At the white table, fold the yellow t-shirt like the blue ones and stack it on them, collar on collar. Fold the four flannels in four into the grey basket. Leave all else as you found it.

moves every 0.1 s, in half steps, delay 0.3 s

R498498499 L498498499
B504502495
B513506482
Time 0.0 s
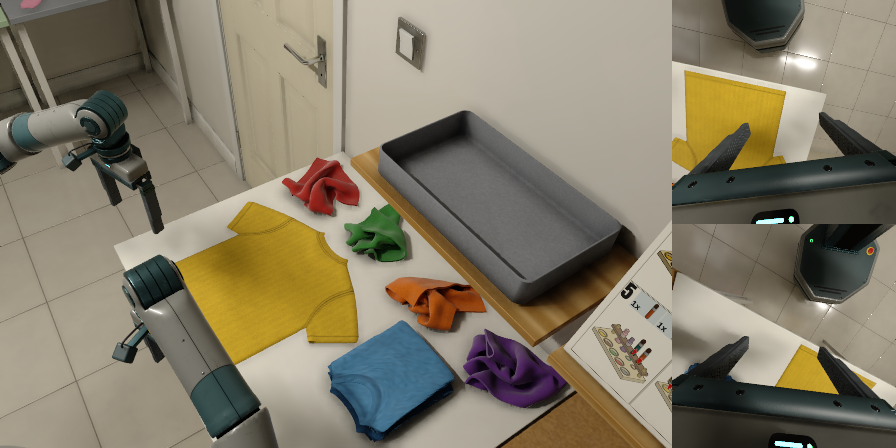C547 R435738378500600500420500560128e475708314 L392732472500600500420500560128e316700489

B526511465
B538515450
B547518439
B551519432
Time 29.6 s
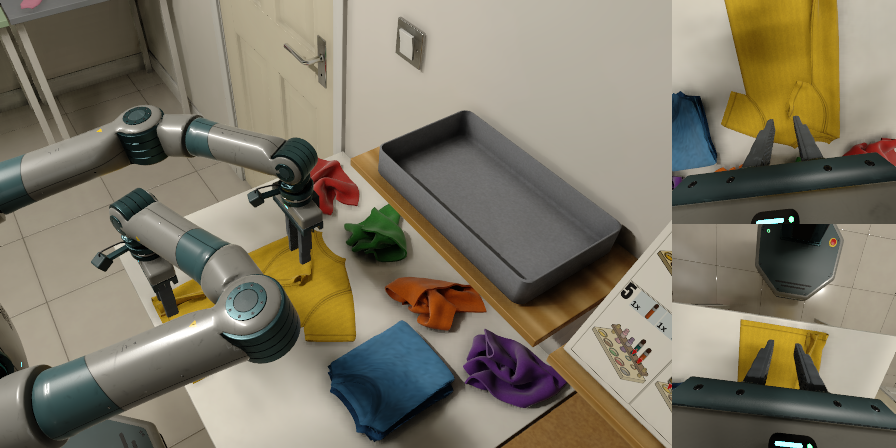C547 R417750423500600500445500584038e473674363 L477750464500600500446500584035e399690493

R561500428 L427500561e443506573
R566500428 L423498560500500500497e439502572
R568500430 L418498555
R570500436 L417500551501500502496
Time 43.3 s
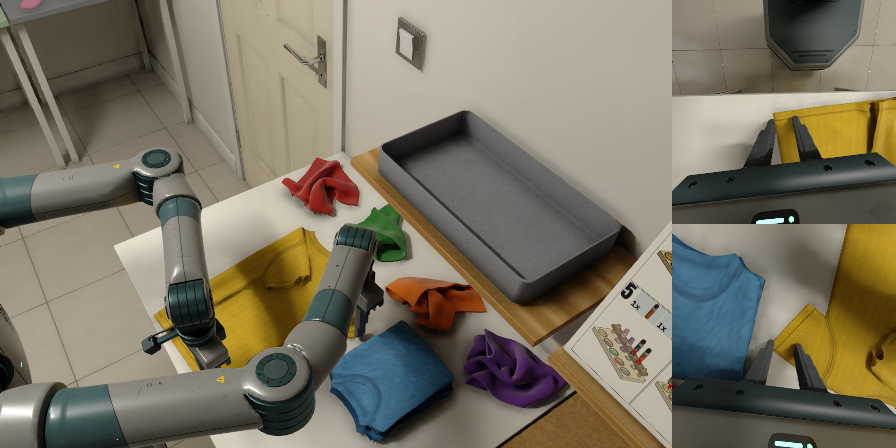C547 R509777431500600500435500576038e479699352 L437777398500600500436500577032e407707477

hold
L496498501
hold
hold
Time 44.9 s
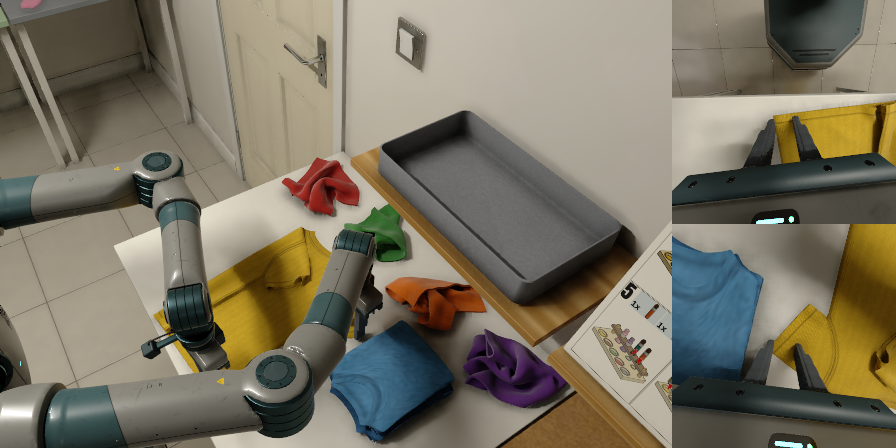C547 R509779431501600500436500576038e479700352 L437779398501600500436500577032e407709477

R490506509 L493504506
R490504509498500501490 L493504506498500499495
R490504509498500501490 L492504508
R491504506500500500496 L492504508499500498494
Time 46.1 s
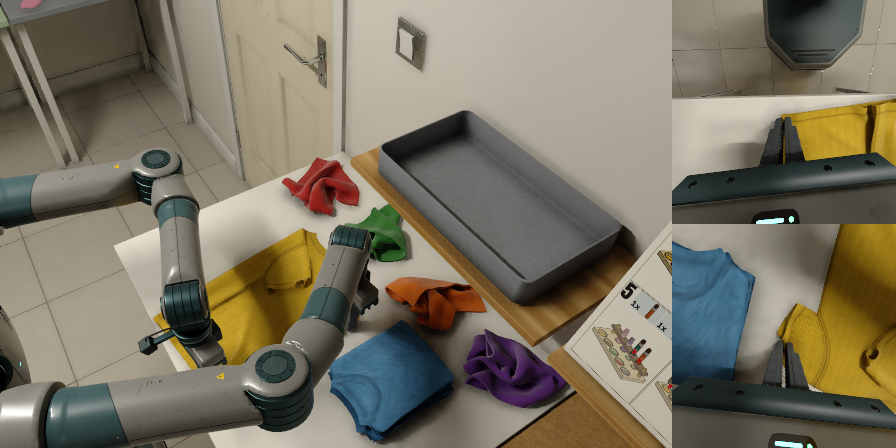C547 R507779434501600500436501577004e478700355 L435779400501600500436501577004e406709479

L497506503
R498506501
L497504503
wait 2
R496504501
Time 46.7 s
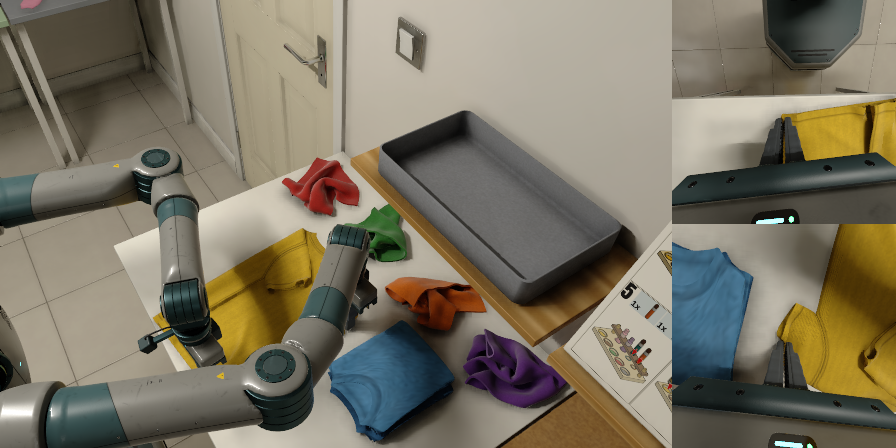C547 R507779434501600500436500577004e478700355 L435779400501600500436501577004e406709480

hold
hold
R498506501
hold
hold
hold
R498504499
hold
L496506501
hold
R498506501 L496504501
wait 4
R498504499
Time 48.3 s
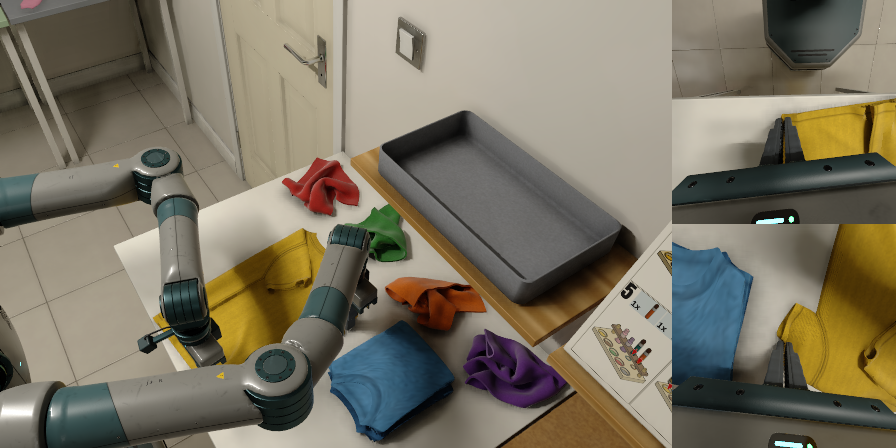C547 R507779434501600500436500577004e478700355 L435779400501600500436501577004e406709480

hold
hold
R498506501
hold
hold
R498504501
hold
hold
R498506499
hold
hold
R498504501
L498506501
hold
L498504501
R498506499
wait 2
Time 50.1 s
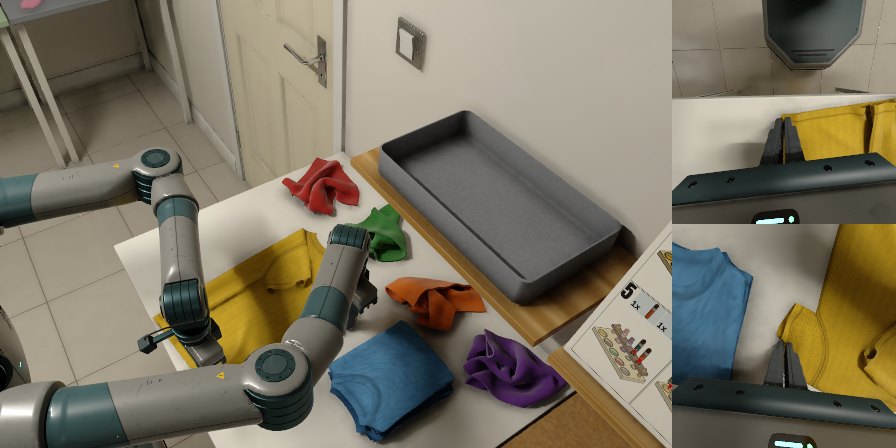C547 R507779434501600500436500577004e478700355 L435779400501600500436501577004e406709480

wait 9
R495494503 L497502503
R491484506 L495498503
R487472512 L493492506
R484464517 L493488506
R480458520 L491484506
R479460522 L491484506
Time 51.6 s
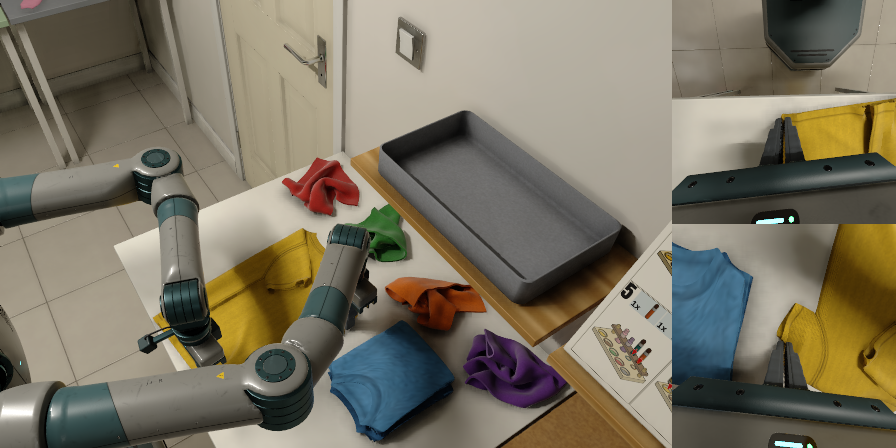C547 R506778435501600500436500577004e478700355 L435779400501600500436501577004e406709480

R476460525498500499500 L490484509497500497500
R472458528495500497500 L490482509495500495500
R470458533492500494500 L489482511490500492500
R466458536492500494500 L487482512487500489500
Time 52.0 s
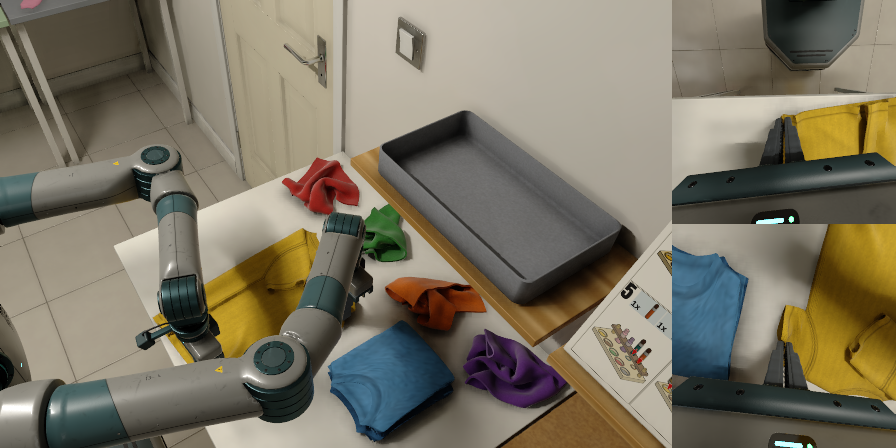C547 R503771439501600500436500577004e478696357 L434777401501600500436501577004e405708481

R463462541492500492500 L487484514486500487500
R460464544490500492500 L487484514484500488500
R457468547489500490500 L486486516484500488500
R454470552489500490500 L484486517484500488500
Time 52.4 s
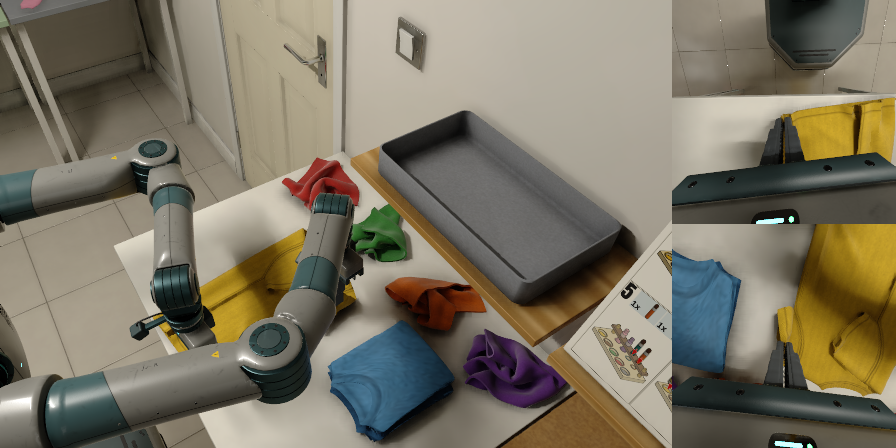C547 R498764444504600496436506576004e476692364 L432774403507600493436510576004e402708488

R451476555489500490500 L482488517484500488500
R449482555490500492500 L482490517484500488500
R449490555490498492500 L484494517484500486500
R451494557489500490500 L484494517484500486500
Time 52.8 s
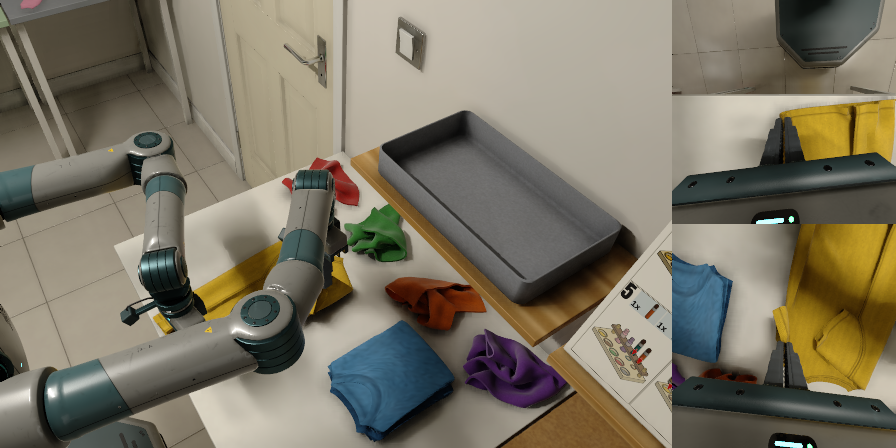C547 R491760453509599490436514576004e472688376 L430772406514598484437521575004e396710497

R451500555489500490500 L484496517484500486500
R452506554491500490500 L484498517484500488500
R453512550491500490500 L484502517484500488500
R457518547491498490500 L485504514484500488500
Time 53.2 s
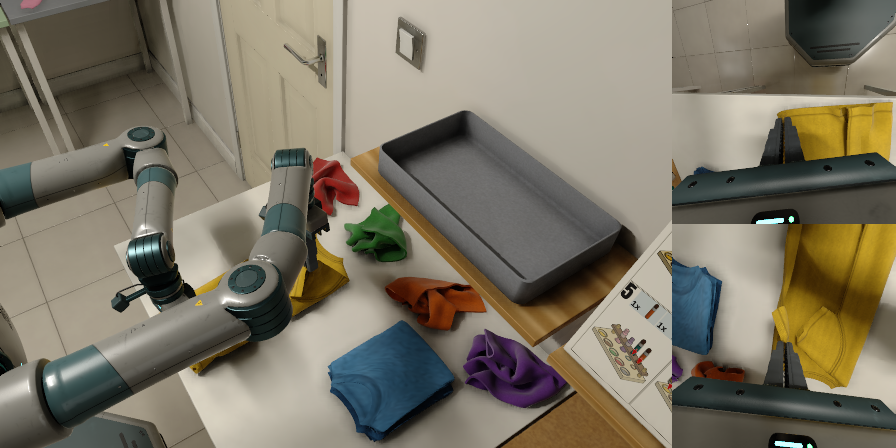C547 R484759461513598484437520575004e465687389 L428771408521595476439531573004e389714506

R460522544492500492500 L487506512484500488500
R461526540492500492500 L487506512484500488500
R466528534492500492500 L488508509486500487500
R469530531492500492500 L490508509487500489500
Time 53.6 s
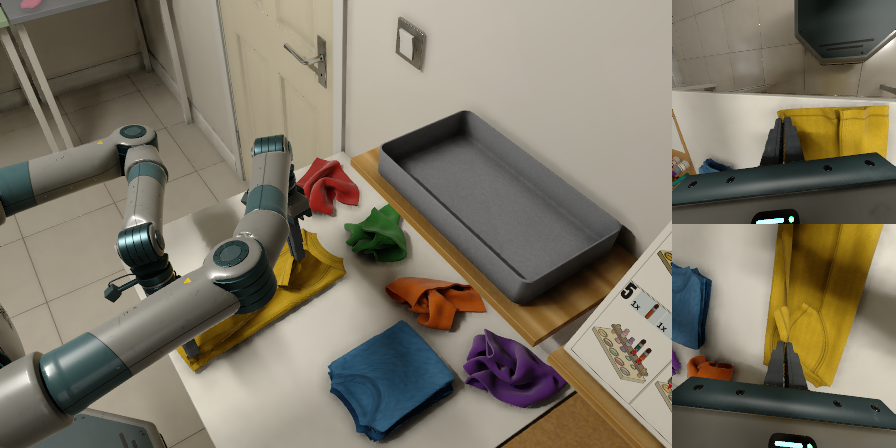C547 R476761471518596478438528573004e458688400 L425771412528590467442544569004e381720514

R474530528492500492500 L491510506489500489500
R478532525494500493500 L491510506489500490500e455528527
R480532520494498493500 L493510504489500490500e458526522
R483530515495498495500 L493510504490500492500
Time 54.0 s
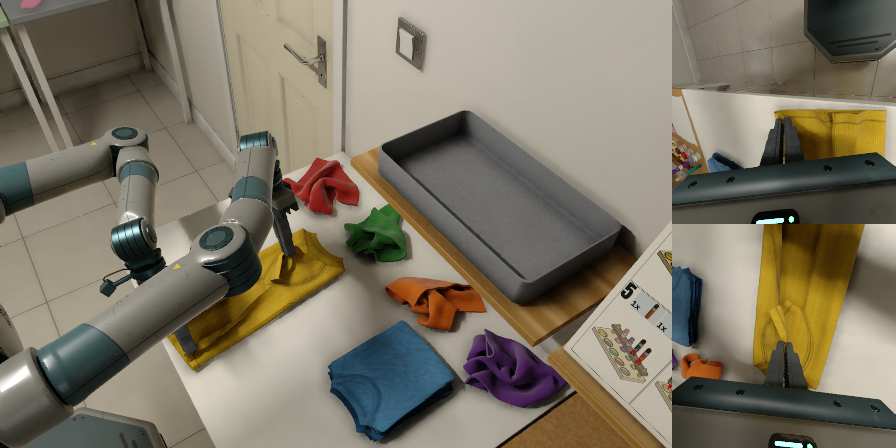C547 R472766476522594474439534572004e451692410 L424773413533586461445552565004e373726519

R487528512495500495500 L494508502492500492500
R488526509495500495500 L497508503492500494500
R493520504 L498506501
hold
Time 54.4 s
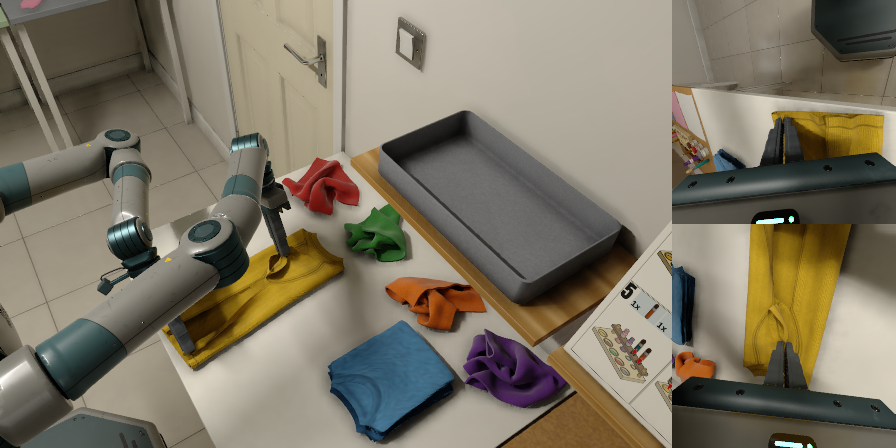C547 R468772480525592470440539570004e445696416 L423775415538581455448559562004e366731522

hold
R499498496
hold
hold
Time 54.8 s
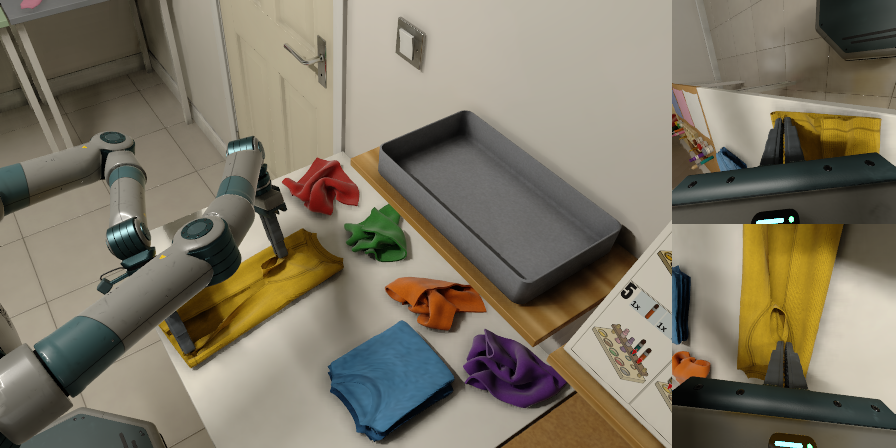C547 R468775481526591468441541569004e443698418 L422776415539579453449561560004e363733523

hold
hold
R501498496 L501500496
hold
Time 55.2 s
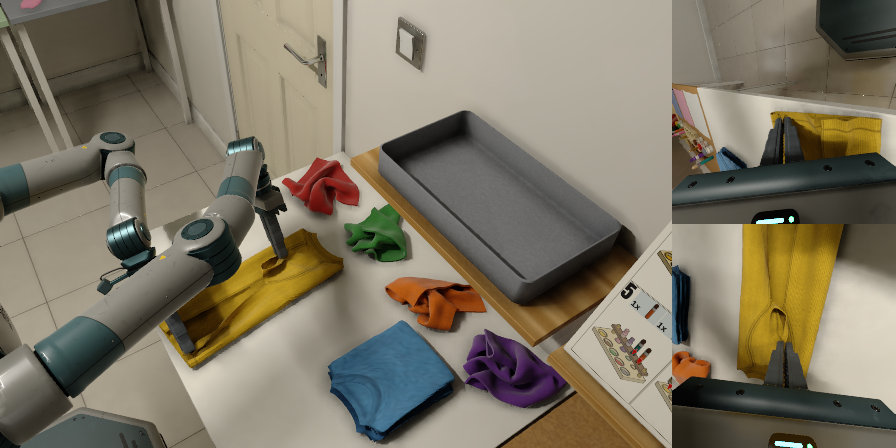C547 R467775481526591469441541569004e443698418 L422776415539579453449561560004e363733523

L501500496
R501498496
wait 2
R496494499500500500520 L496492501499500498520
R492490502 L493484504
R491490505
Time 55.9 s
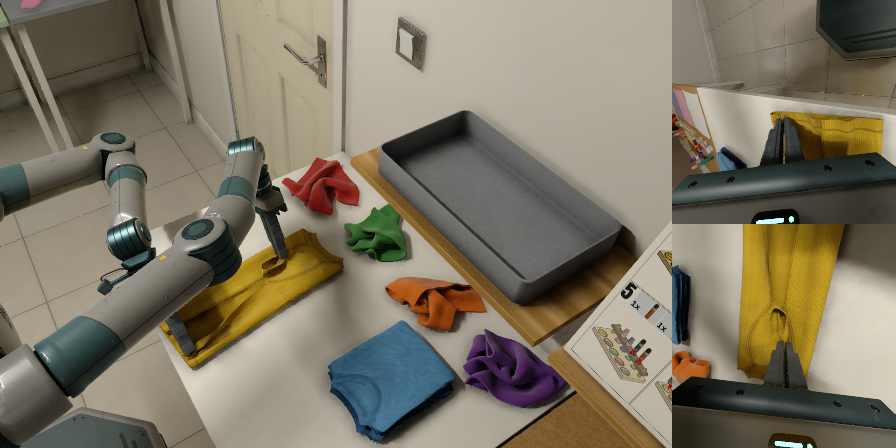C547 R468775481526591469441541569004e443698418 L423776415539579453449561560004e364733523

R494492502
hold
R498496499502500501500 L498498499
R493496504505500503500 L493496504505500503500
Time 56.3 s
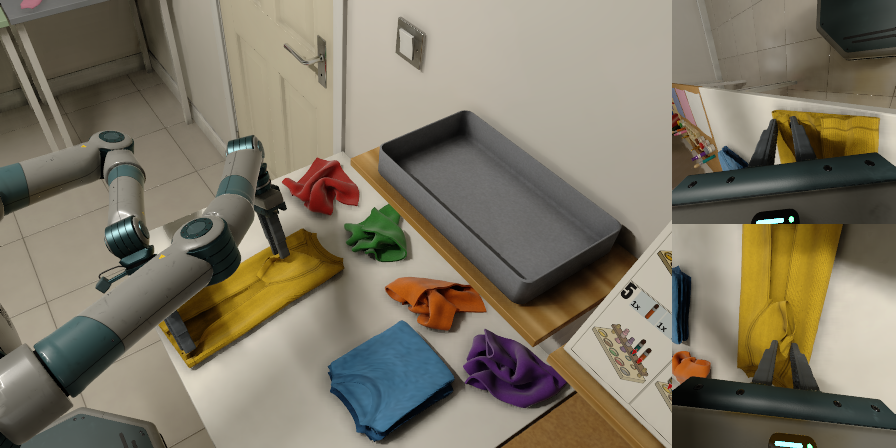C547 R467774481526591468441541569024e442698419 L422774416540578453450562560024e363732524

R485494514508500506504 L487494512508500508505
R480492520510500508500 L482490517513500511500
R479488522513500511503 L479488520516500512505
R480484518516500512500 L477484523518502514500
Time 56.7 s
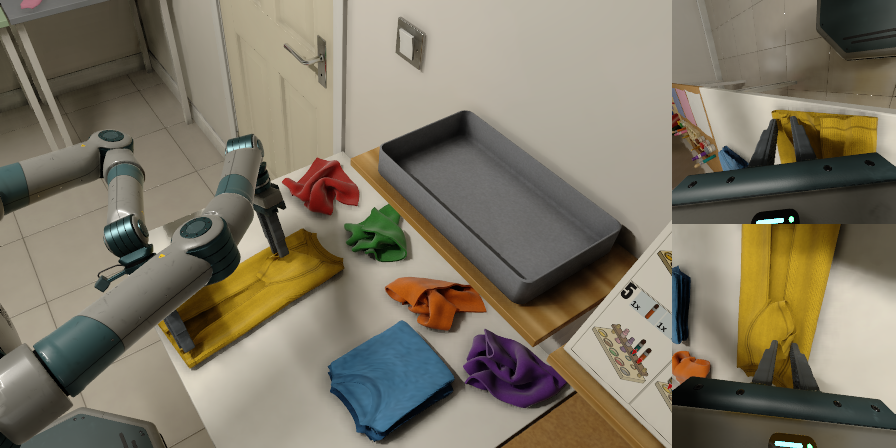C547 R466773482525592470441540570024e442698418 L421774416539579454449561561024e363730524

R483480513516500514500 L476478527519504516500
R489470505516500514500 L477466529521506517500
R493460498517498516500 L477456529521508517500
R497446490519496516500 L475446531524510519500
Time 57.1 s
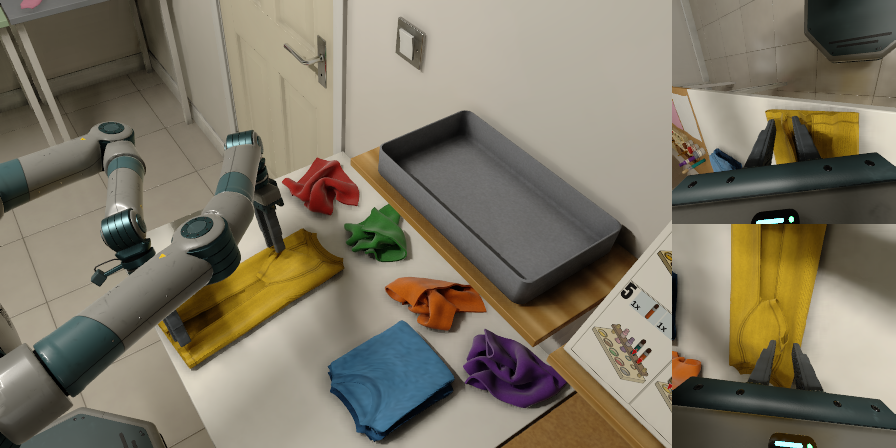C547 R463772486520595476438531573030e444696417 L418772420534586461445552566031e367723525

R500438484521496517503 L476440533526510518503
R503432481522496519500 L474438536526510520500
R503436474520494520500 L473440538526512518500
R507448471517492516500 L471450545524514519500
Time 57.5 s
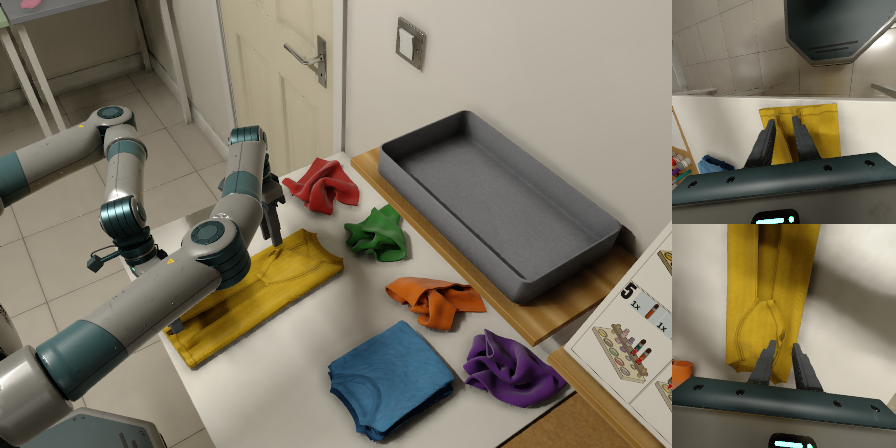C547 R462765486512598486435518574030e452692409 L414765426523593470444538574031e371709524

R509462464514490513500 L470460550521516515500
R511474458508488508500 L472468559518518512500e477458514
R516482450503486505500 L477474568514520507500e459464525
R517486441501484502500 L483478577514522505500e451474532
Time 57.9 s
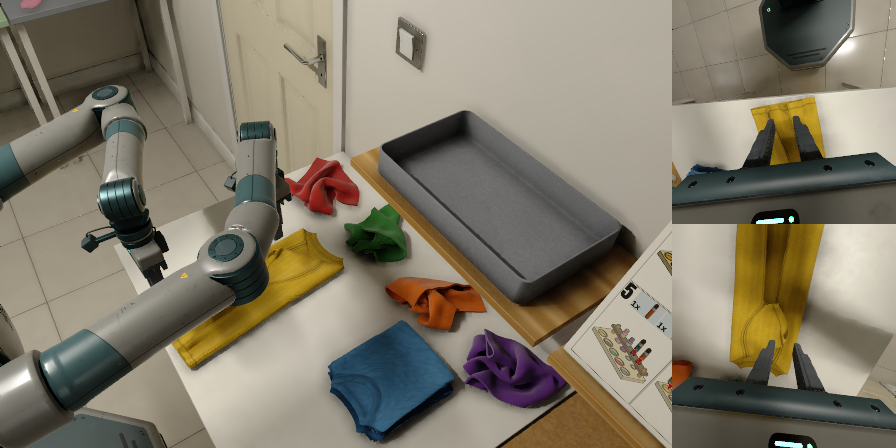C547 R463755482502600499431502572033e460688397 L409755434511598484447519583034e372696523

R520488435498484501500e530492442 L487480582512522505500
R524488429498484501500e530488436 L490482587512522505500
R526490427498484501500e530492434 L493484591510520506500
R527492424500484500500 L494488593509520504500
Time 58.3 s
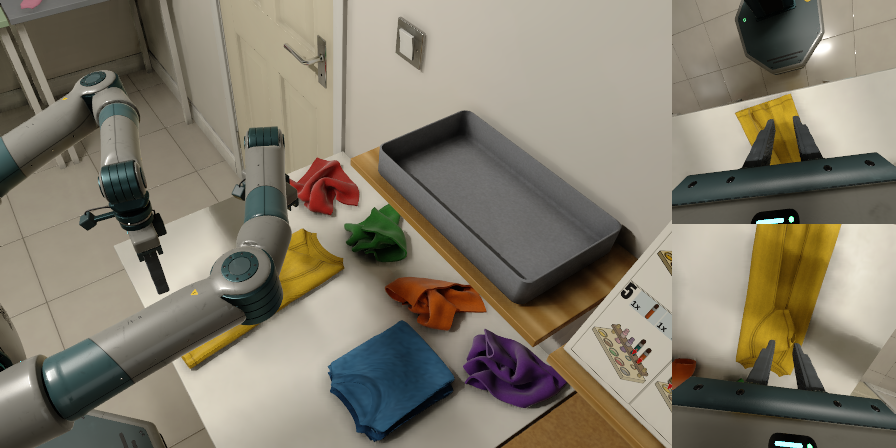C547 R466752473500600501425500566033e466687387 L406751446506599490457511590034e365691528

R526492427500486500500 L497490590509518504500
R524494429500488500500 L499492587509516504500
R523494432498490501500 L499492581509514504500
R522496436498490501500 L499494575509514502500
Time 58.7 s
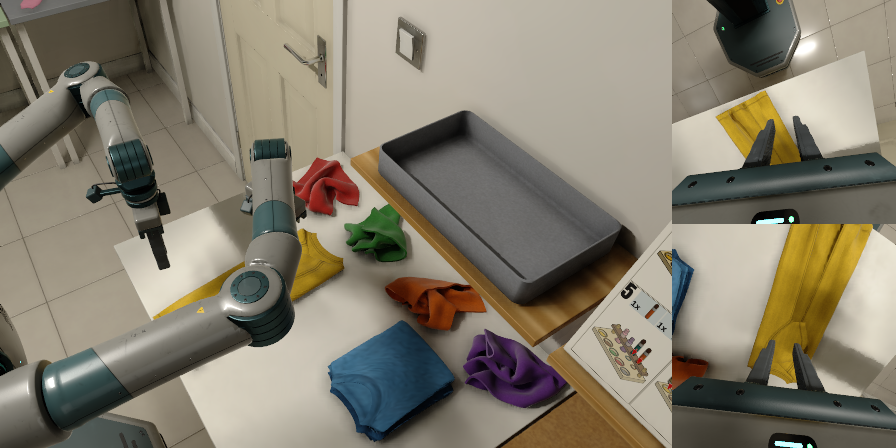C547 R470751462500600500420500560033e471686375 L406749459503600494467506594034e355690533

R518496443498492501500 L499496566507512502500
R512498461500494500500 L499498544
L498498523
hold
